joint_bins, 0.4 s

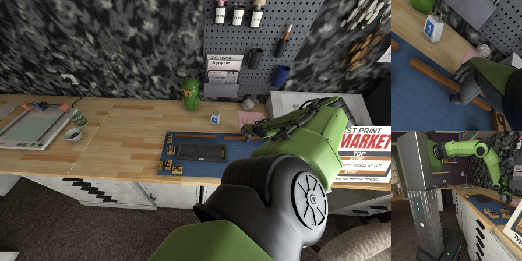R joints -57 78 76 -14 117, 237 -662 769, 0 0 -100, 68 -74 0, 42, tips 15 19 124, 24 75 125, 6 76 125, -10 41 66. Torso joints 722. Base. Head -48 50. Camera 102 -58 1473, 43 -48 -77, -74 -67 0

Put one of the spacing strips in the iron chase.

129 127 128 128 126 112 128 128 128 128 128 128 128 128 128 128 128 128 127 128 128 128 128 128
